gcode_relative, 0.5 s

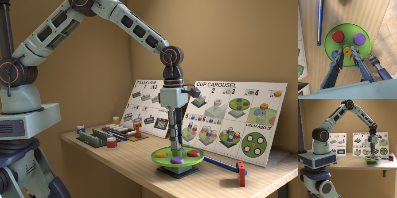R 591 -76 903, 0 1 -100, -41 -91 0, 25. Base. Camera 576 -923 1171, -8 99 -14, 100 7 -7

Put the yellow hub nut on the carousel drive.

G91 G1 X-0.7 Y-1.7 Z-0.2 A-0.6 B-0.2 C-62.1 S15.9
